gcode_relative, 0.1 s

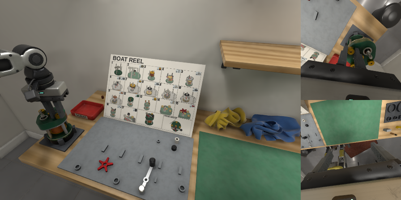R 370 -330 363, 0 0 -100, 0 -100 0, 110. L 437 434 134, 0 0 -100, -28 96 0, 19. Base. Head 13 36. Camera 125 20 482, 79 18 -58, 23 -97 0

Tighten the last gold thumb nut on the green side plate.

T2 G91 G1 X0.1 Y-0.9 Z0.0 A0.0 B0.0 C-4.9 S0.0
